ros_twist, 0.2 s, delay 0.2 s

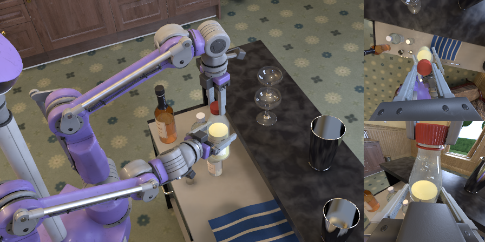R 262 435 379, 19 92 -34, 98 -20 0, 80. L 259 423 497, 0 0 -100, 89 -46 0, 37. Camera 623 -348 1357, -37 58 -73, 89 44 -10

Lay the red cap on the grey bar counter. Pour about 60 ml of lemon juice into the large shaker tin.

right_twist: {linear: {x: -0.001, y: -0.001, z: 0.000}, angular: {x: 0.00, y: 0.00, z: 0.00}}
right_gripper: {position: 0.057}
left_twist: {linear: {x: 0.000, y: 0.000, z: 0.000}, angular: {x: 0.00, y: 0.00, z: 0.00}}
left_gripper: {position: 0.000}
